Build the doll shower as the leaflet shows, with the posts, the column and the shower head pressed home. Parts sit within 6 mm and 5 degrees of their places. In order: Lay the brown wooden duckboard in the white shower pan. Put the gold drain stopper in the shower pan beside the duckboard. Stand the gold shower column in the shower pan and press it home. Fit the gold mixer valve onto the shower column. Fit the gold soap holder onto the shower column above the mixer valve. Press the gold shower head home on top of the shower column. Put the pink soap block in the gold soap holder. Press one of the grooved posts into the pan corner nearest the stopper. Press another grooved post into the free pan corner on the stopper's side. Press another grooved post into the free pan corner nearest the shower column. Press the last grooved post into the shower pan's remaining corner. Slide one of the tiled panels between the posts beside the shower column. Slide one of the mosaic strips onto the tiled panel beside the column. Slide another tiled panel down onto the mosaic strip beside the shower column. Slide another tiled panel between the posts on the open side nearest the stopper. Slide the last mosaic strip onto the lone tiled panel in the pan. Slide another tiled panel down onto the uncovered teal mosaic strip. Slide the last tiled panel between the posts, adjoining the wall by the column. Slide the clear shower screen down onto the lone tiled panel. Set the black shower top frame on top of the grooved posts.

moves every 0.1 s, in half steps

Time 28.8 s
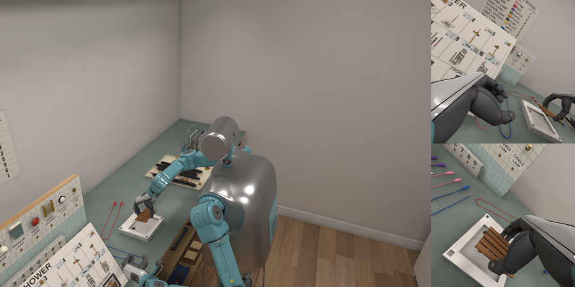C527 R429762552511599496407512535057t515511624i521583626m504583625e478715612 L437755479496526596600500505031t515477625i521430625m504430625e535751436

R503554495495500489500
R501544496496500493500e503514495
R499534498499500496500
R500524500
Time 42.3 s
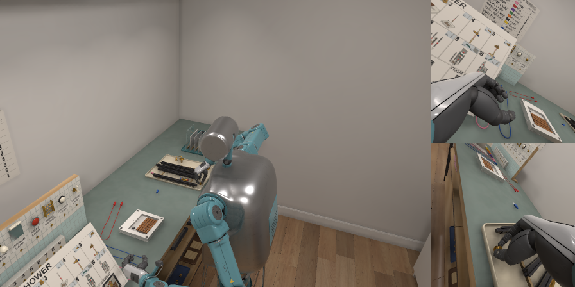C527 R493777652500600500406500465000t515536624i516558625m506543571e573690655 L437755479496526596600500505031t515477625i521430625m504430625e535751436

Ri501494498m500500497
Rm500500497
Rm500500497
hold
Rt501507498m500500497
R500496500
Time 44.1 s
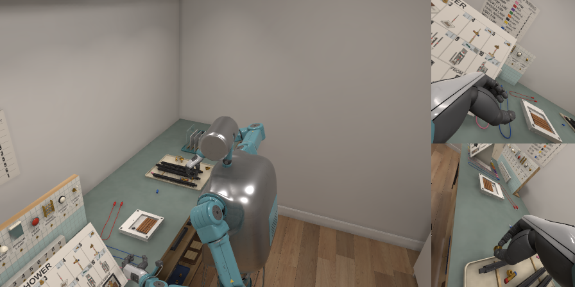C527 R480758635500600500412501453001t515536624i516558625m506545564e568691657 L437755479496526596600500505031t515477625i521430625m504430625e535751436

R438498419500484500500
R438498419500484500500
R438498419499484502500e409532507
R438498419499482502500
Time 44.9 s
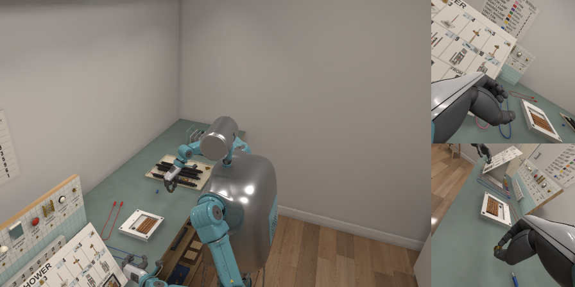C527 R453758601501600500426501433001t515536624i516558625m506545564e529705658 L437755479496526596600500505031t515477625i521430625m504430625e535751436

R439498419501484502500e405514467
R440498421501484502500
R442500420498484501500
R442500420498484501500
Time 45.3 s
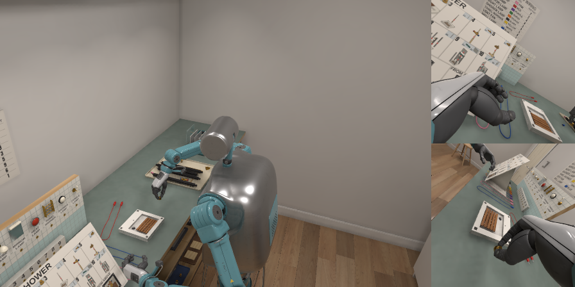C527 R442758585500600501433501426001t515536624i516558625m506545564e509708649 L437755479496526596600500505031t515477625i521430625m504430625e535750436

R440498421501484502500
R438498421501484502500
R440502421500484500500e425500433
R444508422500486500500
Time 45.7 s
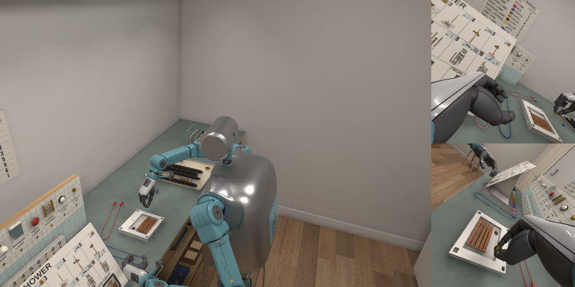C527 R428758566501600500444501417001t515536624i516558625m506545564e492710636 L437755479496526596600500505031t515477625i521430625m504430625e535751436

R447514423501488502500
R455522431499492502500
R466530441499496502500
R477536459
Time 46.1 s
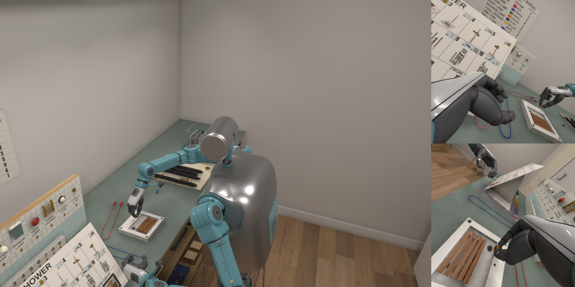C527 R418762551500600500450500414001t515536624i516558625m506545564e481712621 L437755479496526596600500505031t515477625i521430625m504430625e535751436

R485538473
R492532486
R498524494
R500518500
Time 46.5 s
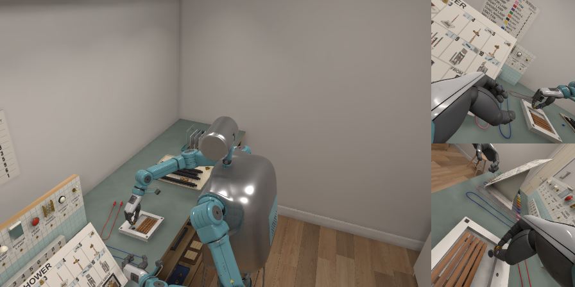C527 R416769547500600500449500414001t515536624i516558625m506545564e480716616 L437755479496526596600500505031t515477625i521430625m504430625e535751436

R501512502
hold
Rt502506498m500501499
hold
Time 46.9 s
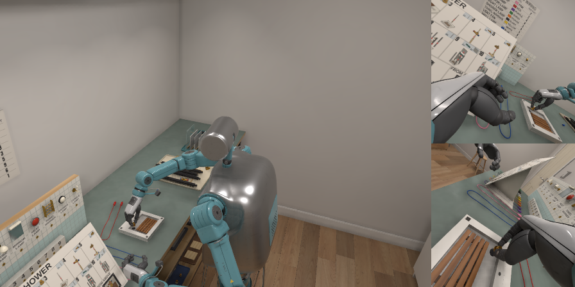C527 R416771548500600500449500414001t515536624i516558625m506545564e480717616 L437755479496526596600500505031t515477625i521430625m504430625e535751436

hold
hold
R500504500
R498508499
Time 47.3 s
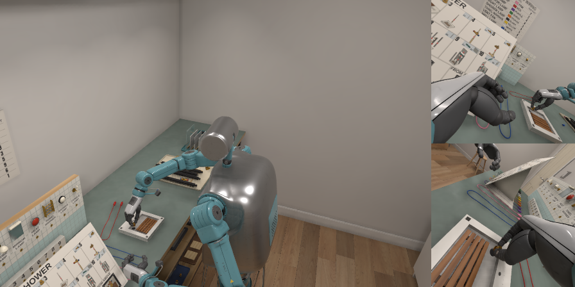C527 R416771548500600500449500414001t516536624i516558625m507546563e480717616 L437755479496526596600500505031t515477625i521430625m504430625e535751436

R498512499
R498514501
R498514501
R498512501
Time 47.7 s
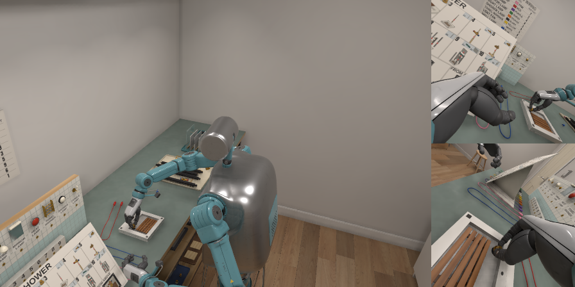C527 R415773548500600500449500414001t516536624i516558625m507546563e480718615 L437755479496526596600500505031t515477625i521430625m504430625e535751436

R500508500
R500506500
hold
hold
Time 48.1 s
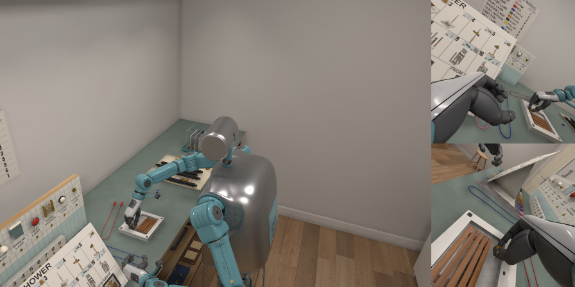C527 R415775548500600500449500414001t516536624i516558625m507546563e481719614 L437755479496526596600500505031t515477625i521430625m504430625e535751436

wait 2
R500502500
hold
R500502500
R500502500
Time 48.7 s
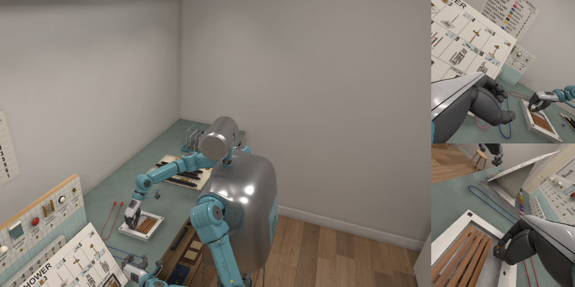C527 R415775548500600500449500414001t516536624i516558625m507546563e481719614 L437755479496526596600500505031t515477625i521430625m504430625e535751436

R500504500t500506498
hold
R500502500
R500502500e498494501
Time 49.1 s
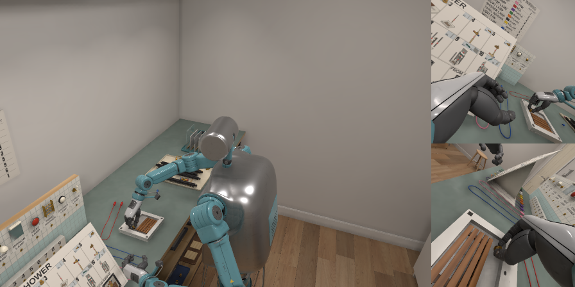C527 R415776548500600500449500414001t516536623i516558625m507546563e481719614 L437755479496526596600500505031t515477625i521430625m504430625e535751436

R500504500
hold
R500502500
R500504500
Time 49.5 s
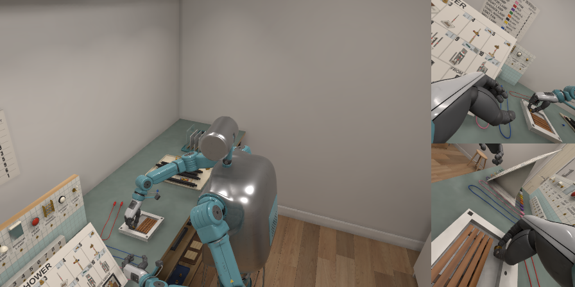C527 R415776548500600500449500414001t516536623i516558625m507546563e481719614 L437755479496526596600500505031t515477625i521430625m504430625e535751436

hold
R500500500
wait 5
Rt500504499i501497499
R501500502t500501500i500499500
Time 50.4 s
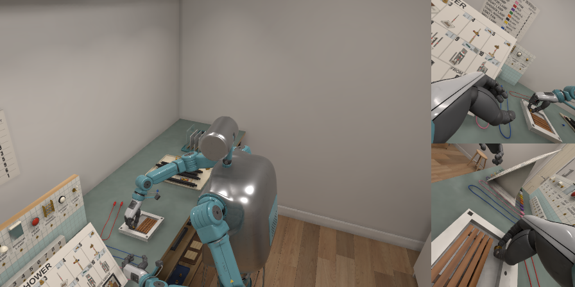C527 R415776548500600500449500414001t516536624i516558625m507546563e480719614 L437755479496526596600500505031t515477625i521430625m504430625e535751436

Rt500499500i500501500
R501498502t500498500i499501500
R501496502i500501500
R501490502
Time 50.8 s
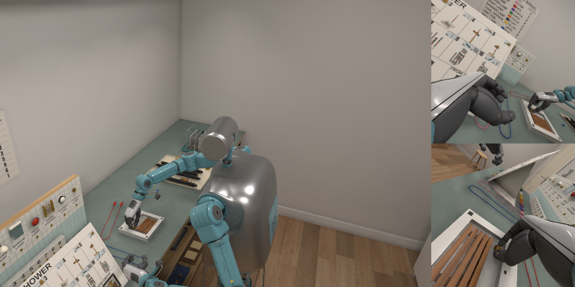C527 R415776548500600500449500414004t516533624i516560625m507546563e481719614 L437755479496526596600500505031t515477625i521430625m504430625e535751436

R501484502i500501500
R500474500
R501462502500502500500t500496500i499504500m500500502
R506446509500510500500t500492500i500508500m500498504
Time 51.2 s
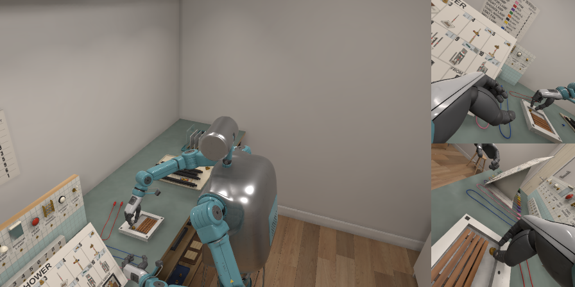C527 R415771548500600500449500414005t516533624i516561625m507546563e480716616 L437755479496526596600500505031t515477625i521430625m504430625e535751436

R511438520500518500500t500495500i500505500m500498508
R513442528500528500500t500491500i500509500m500499504
R511458526499530498500t499488501i499512501m500500502
R507478513499518498500t499487501i499512501m500500502
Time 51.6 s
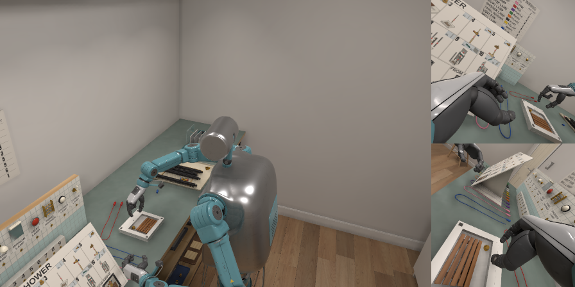C527 R418759553500600500434500424019t515523624i515571625m507544569e483710624 L437755479496526596600500505031t515477625i521430625m504430625e535751436

Ri500508500m500500505
R500500500t500496500
hold
hold
Ri500501500
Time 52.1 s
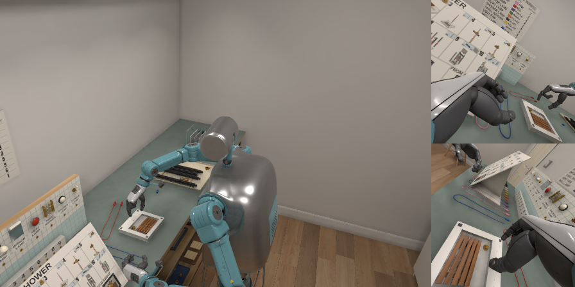C527 R418758554500600500433500426032t515515624i515579625m507544574e483710624 L437755479496526596600500505031t515477625i521430625m504430625e535751436

Rt500495501i500506501m499500508
Rt500486501i502516501m498509529
Rt500478499i505519500m498536547
Rt501478498i505517499m498560542
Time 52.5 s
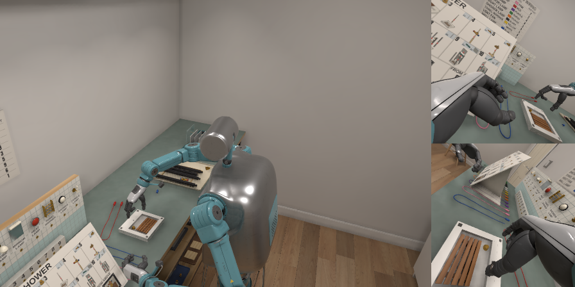C527 R418758554500600500433500426064t515499625i518596626m504561613e483710624 L437755479496526596600500505031t515477625i521430625m504430625e535751436

Ri504513498m499547524
Rm500529504
Rm500513499
Rt500499500
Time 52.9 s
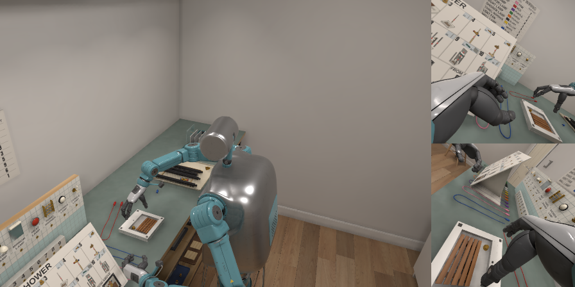C527 R418758554500600500433500426096t516488623i521604625m504601625e483710624 L437755479496526596600500505031t515477625i521430625m504430625e535751436

hold
hold
R504500507500504500500t500501500i500501500m501500500
R509500518500510500500t500503501i500499500m500497500
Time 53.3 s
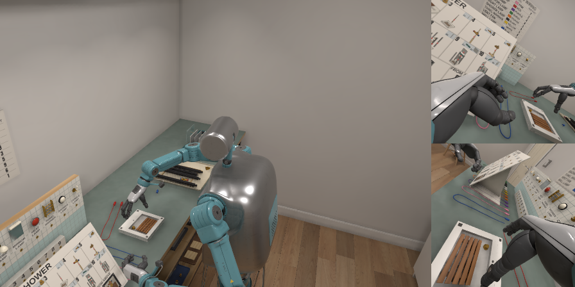C527 R419758554500600500431500427096t515488623i521605625m504606625e483710625 L437755479496526596600500505031t515477625i521430625m504430625e535751436

R515498533500518500500t500506502i500497501m500498501e518492530
R520496546500524500500t500503501m500497500
R526494559500530500500t500502501i500497501m500499500
R532494568500536500500t500505501i500495501m500498500
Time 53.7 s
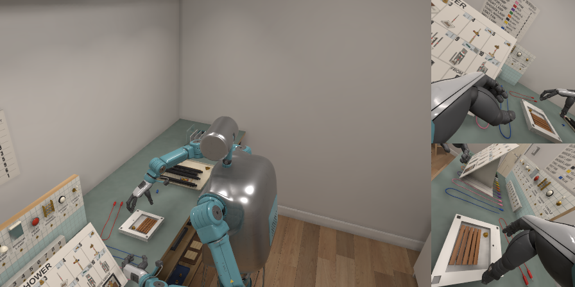C527 R423757565500600500419500442095t516492624i521601626m504603625e489709633 L437755479496526596600500505031t515477625i521430625m504430625e535751436

R533494572500538500500t500504500i500497500m500496500
R533496572501538498500i500497499m500495500
R533494572501538498500i500498499m500495500
R533494572500538500500t500504500i500497500m500495500e550490541
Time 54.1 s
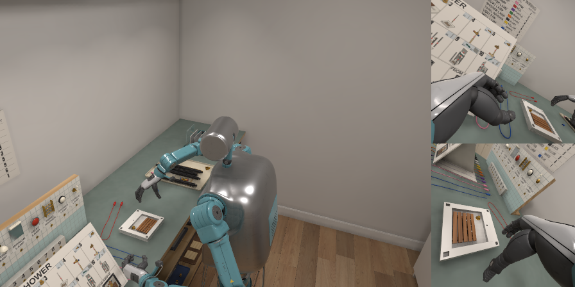C527 R431756581500600500405500467086t516496624i521596625m504598625e500709643 L437755479496526596600500505031t515477625i521430625m504430625e535751436

R533494572500538500500t500506500i500495500m500495500
R533494570500538500500t499507499i500495500m500495500
R533494570501536498500t499492498i500496500m500495500
R533494572501536498500i500496500m500495500
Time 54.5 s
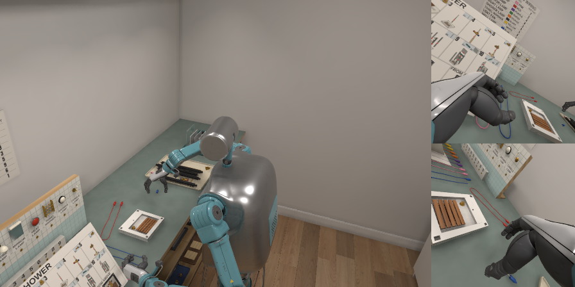C527 R438755596500600500400500494078t515498625i521591625m504592625e511707651 L437755479496526596600500505031t515477625i521430625m504430625e535751436

R533494572500538500500i500495500m500495500
R533494570500538500500m500495500
R533494570501538498500i500496500m500495500
R531494572502538499500i500495500m500495500
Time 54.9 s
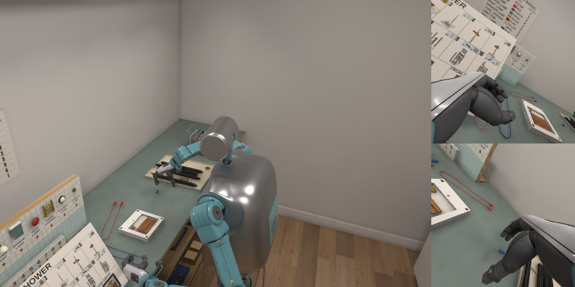C527 R445753611500600500403500523079t515492624i521586625m504586625e521706655 L437755479496526596600500505031t515477625i521430625m504430625e535751436

R529496571500538500500m500495500e543484516
R528498569500538500500i500495500m500495500
R526500570502538499500i500495500m500495500
R524502568500538500500t500506501i500498500m500499500
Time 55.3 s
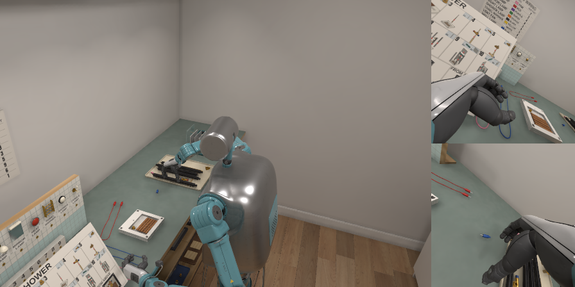C527 R451753626500600500413500549073t515492624i521580625m504580625e530703658 L437755479496526596600500505031t515477625i521430625m504430625e535751436

R522506567499538498500t500504501i500498500m500498500
R520508567499538498500t500509500i500496500m500495500
R520508567502538499500t500512500m500495500
R519508565502538499500i500495500m500495500
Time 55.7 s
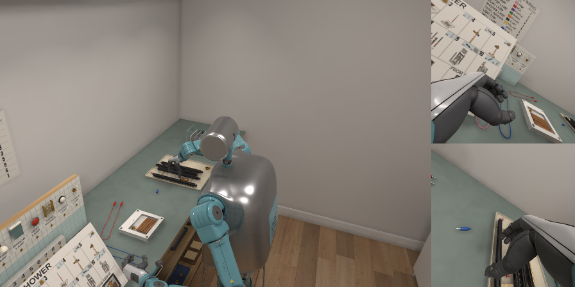C527 R455754640500600500430500572057t515503625i521576625m504576625e536703659 L437755479496526596600500505031t515477625i521430625m504430625e535751436

R519508565500538500500t500511500
R518508568500538500500t500511500i500496500m500497500
R518508568502538499500t500511500e511492501
R520508567502538499500t500512500i500497500m500496500
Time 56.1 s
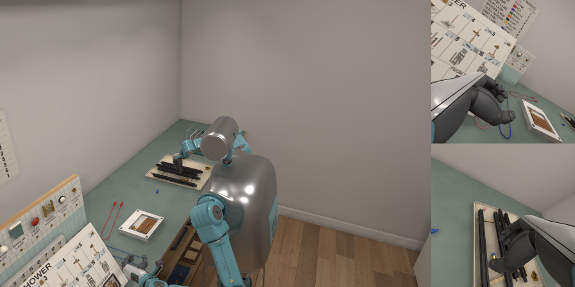C527 R459756655501600500453501588042t515515625i521572625m504573625e539702660 L437755479496526596600500505031t515477625i521430625m504430625e535750436

R520506567500538500500t500501500m500498500
R520508567500538500500t501504499i500494499m500496499
R518508568500538500500t500503500i500498500m500498500
R519508565502538499500t500505500i500497500m500496500
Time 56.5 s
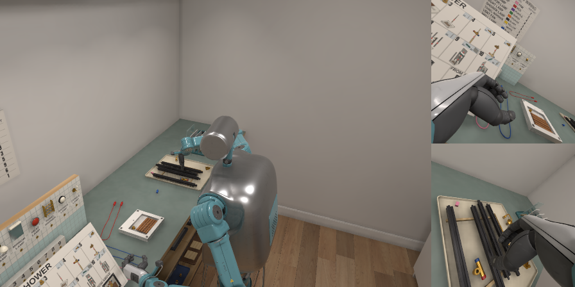C527 R463758669500600499480501598033t515521624i521568625m504569625e540702660 L437755479496526596600500505031t515477625i521430625m504430625e535750436

R519508565502538499500t500505500
R517508566500538500500t500505500i500497500m500497500
R520508567500538500500t500505500m500498500
R520508567502536499500t500505500i501497500m500497500
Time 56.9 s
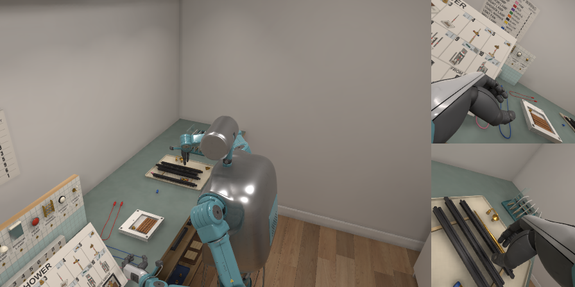C527 R467759684500600499508501600024t515526624i521566625m504566625e539703659 L437755479496526596600500505031t515477625i521430625m504430625e535750436

R519508563502536499500t500502500i501500500m499500500e485500500
R517512558502534499500t500504499i500497499m500498499
R512516546500526500500t500502500i500498500m500498500
R511522534500518500500i500499500m500499500
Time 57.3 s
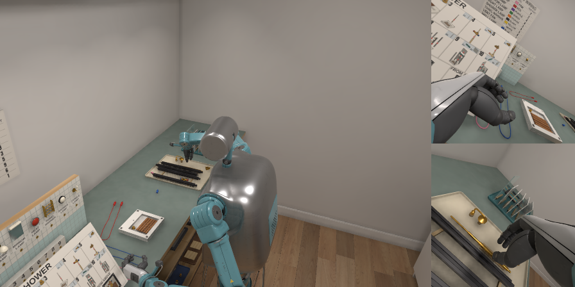C527 R470762694501600499528501596019t515529624i521563625m504564625e535704659 L437755479496526596600500505031t515477625i521430625m504430625e535751436

R507528521502512501500t500505499i500498500m500499500
R503528510t500501500i500500501
R501522504500502500500t500502500i500499500
R500514500t500499500i500501500
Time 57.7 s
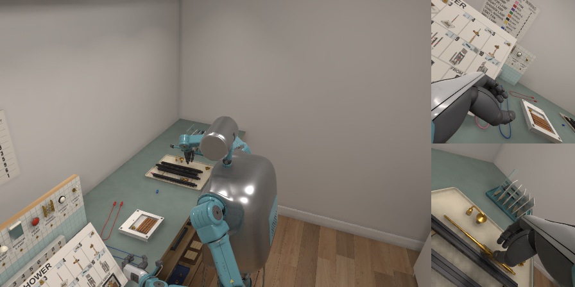C527 R471767697500600499534501594016t515532624i521563626m504563625e533706658 L437755479496526596600500505031t515477625i521430625m504430625e535751436

R500508500
Rt500499500
hold
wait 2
R500504500t500501500i500499500
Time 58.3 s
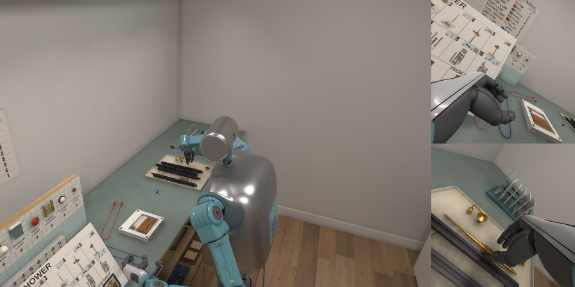C527 R471768697500600499534501594017t515531624i521563625m504563625e533706658 L437755479496526596600500505031t515477625i521430625m504430625e535751436

R501508502498500501500t500505499i500497499m500499500
R501514502495498503500t500501500i500499500m500501500
R501518504493498504500t500504499i500498499m500499500
R503516503493500504500t500498500i500501500m500501500
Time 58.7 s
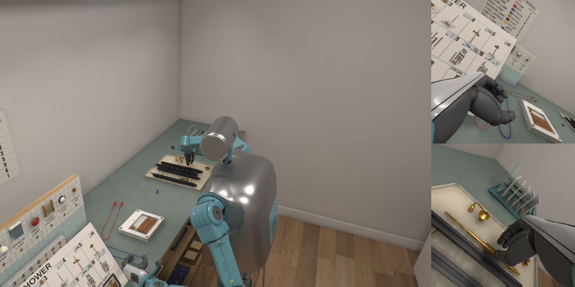C527 R471772698498600495533505594013t515534623i521561625m504563625e534707658 L437755479496526596600500505031t515477625i521430625m504430625e535751436

R501512502t500503500i500499500m500499500
R501506502498500501500t500505499i500498500m500498500
hold
Rt500497501i500501501m500499501
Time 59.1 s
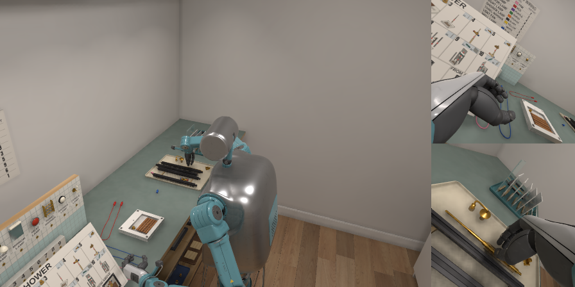C527 R471773698498600494533507594007t516538623i521560624m504561625e534707658 L437755479496526596600500505031t515477625i521430625m504430625e535751436

Ri500502501
hold
R500502500
R500506500
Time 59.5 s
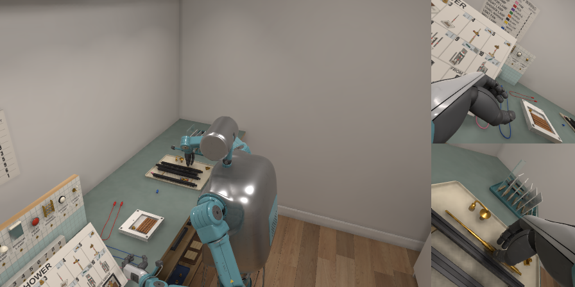C527 R471773698497600494533507594014t515533624i521562625m504562626e534707658 L437755479496526596600500505031t515477625i521430625m504430625e535751436

R499506498
R502506499
R502506499
R500506500
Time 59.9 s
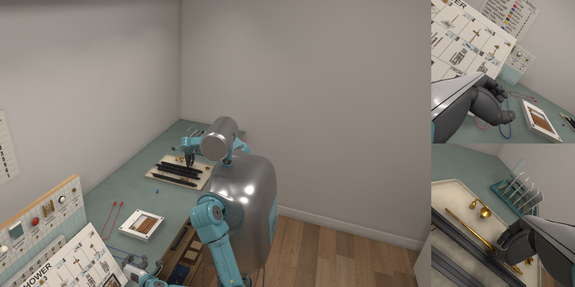C527 R472774698498600494533507594014t515533624i521562625m504562626e534708658 L437755479496526596600500505031t515477625i521430625m504430625e535751436

R498506501
R500506500
R500506500
R500506500
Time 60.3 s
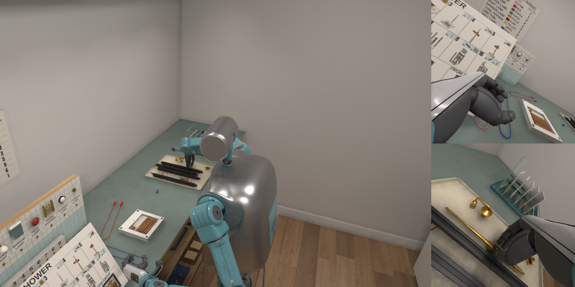C527 R471776698498600494533507594014t515533624i521562625m504562626e533708658 L437755479496526596600500505031t515477625i521430625m504430625e535751436

R500506500
R500506500
R500506500
R500506500
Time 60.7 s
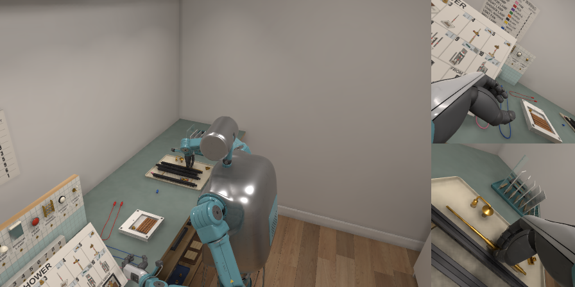C527 R471777698497600494533507594014t515533624i521562625m504562626e533709658 L437755479496526596600500505031t515477625i521430625m504430625e535751436

R500506500
R500506500
R500506500
R500506500
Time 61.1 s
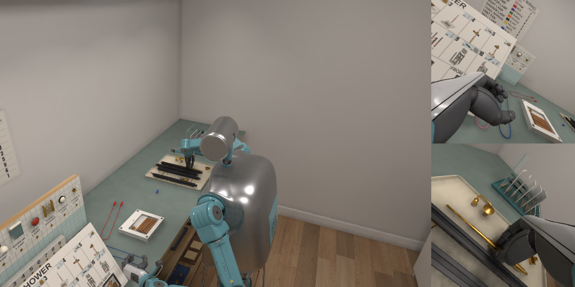C527 R471778698498600494533507594014t515533624i521562625m504562626e533709657 L437755479496526596600500505031t515477625i521430625m504430625e535751436

R500506500
R500500500m500500499
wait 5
Rt500501500i500499500
Rt500502500
R499500498t500506499i500496499m500499500
Rt500506498i500496499
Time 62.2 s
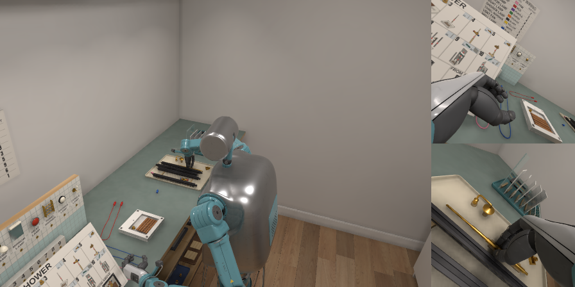C527 R471778698498600494533507594012t516534624i521561625m504562625e533709657 L437755479496526596600500505031t515477625i521430625m504430625e535751436

Rt500506499i500495499m500498500
Rt500504499
hold
Ri500497499m500498499
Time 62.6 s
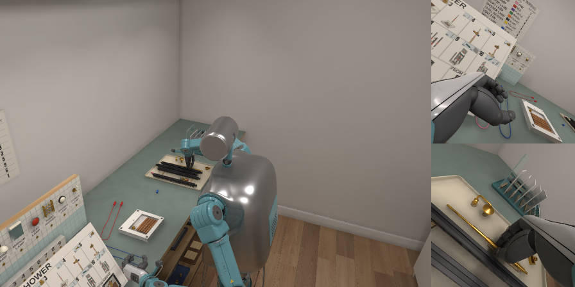C527 R471778698497600494533507594005t516539623i521558625m504561625e533709658 L437755479496526596600500505031t515477625i521430625m504430625e535751436

Rt500503499
Rt500504499i499496499m500497500
Rt500505498m500497499
Rt501506498i499495498
Rt501506498i500495498
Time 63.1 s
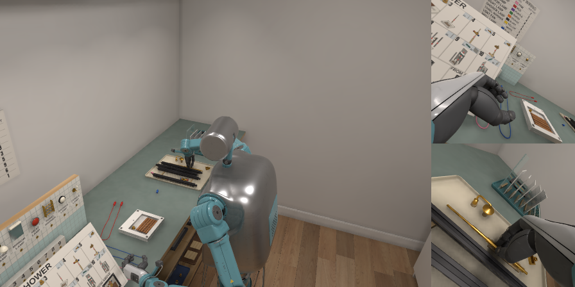C527 R471778698498600494533506594002t515541623i521557625m504560625e533709658 L437755479496526596600500505031t515477625i521430625m504430625e535751436

Rt501506498i500494498m500496499
Rt501507498
hold
R499500498
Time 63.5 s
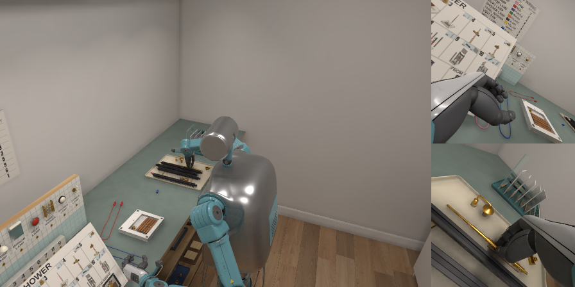C527 R471778698498600494533506594001t516542623i521557625m504560625e533709658 L437755479496526596600500505031t515477625i521430625m504430625e535751436

R499498498t500502499i500496499m500498499
R499492498t500500499i500497499
R500486500t500501499
R500484500t500502500i500496499m500497499
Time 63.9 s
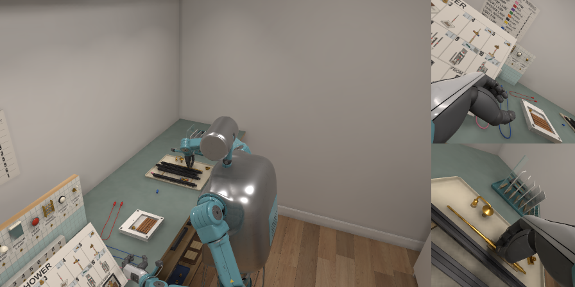C527 R471776697498600494533507594000t516542622i521555624m504558624e533709658 L437755479496526596600500505031t515477625i521430625m504430625e535751436

R500482500t500503500i500497499
R500500500t499494503i500501501m500500501
Rt500498502i500498501m500497501
Rt500500502
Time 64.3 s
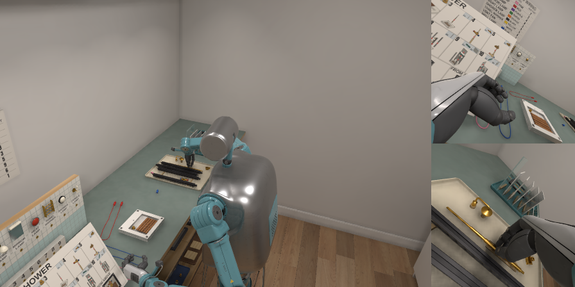C527 R471775697498600494533507594001t515540624i521555625m504557625e533708658 L437755479496526596600500505031t515477625i521430625m504430625e535751436

Rt500504500i500496500m500495500
Rt500502500m500497500
Rt500505498i500496498
R494500502t500503499i500497499m500500499
